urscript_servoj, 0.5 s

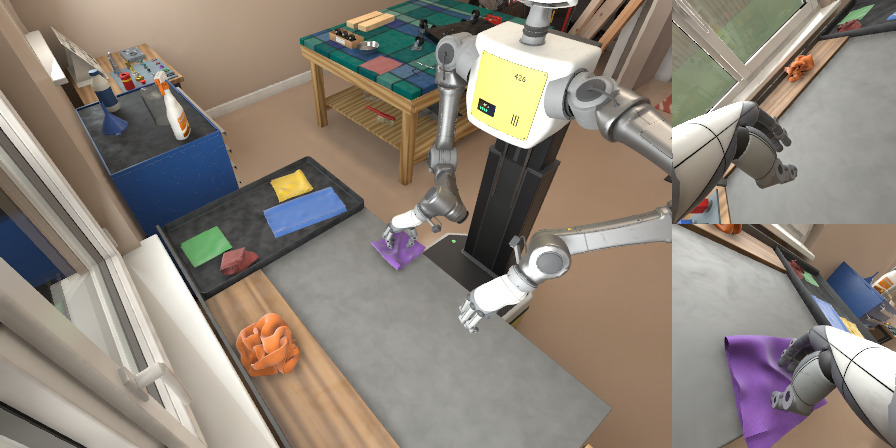R joints 9 -7 -45 93 -37 -103 84, 488 -26 17, 0 0 -100, 72 -70 0, 40, tips 14 24 134, 25 81 135, 6 80 135, -11 75 131. L joints 55 84 -77 116 52 -35 47, 616 375 201, 0 0 -100, -94 33 0, 30, tips 15 -28 135, 24 -74 136, 6 -74 135, -11 -74 132. Torso joints 797. Base. Camera 1142 609 1061, -37 -59 -72, -81 59 -7
servoj([0.1505, -0.1184, -0.7922, 1.6303, -0.6404, -1.7895, 1.4674]) # right
rq_move(157) # right
set_thumb([0.014, 0.024, 0.134]) # right
set_index([0.025, 0.081, 0.135]) # right
set_middle([0.006, 0.080, 0.135]) # right
set_ring([-0.011, 0.075, 0.131]) # right
servoj([0.9561, 1.4656, -1.3524, 2.0324, 0.9036, -0.6079, 0.8148]) # left
rq_move(182) # left
set_thumb([0.015, -0.028, 0.135]) # left
set_index([0.024, -0.074, 0.136]) # left
set_middle([0.006, -0.074, 0.135]) # left
set_ring([-0.011, -0.074, 0.132]) # left
set_torso([0.797])
set_base([0.000, 0.000, 0.0000])

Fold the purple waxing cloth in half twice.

servoj([0.1910, -0.0720, -0.8594, 1.6756, -0.6027, -1.8575, 1.4948]) # right
rq_move(153) # right
set_thumb([0.013, 0.022, 0.134]) # right
set_index([0.025, 0.080, 0.135]) # right
servoj([0.9555, 1.4655, -1.3522, 2.0327, 0.9024, -0.6080, 0.8157]) # left
set_ring([-0.011, -0.073, 0.131]) # left
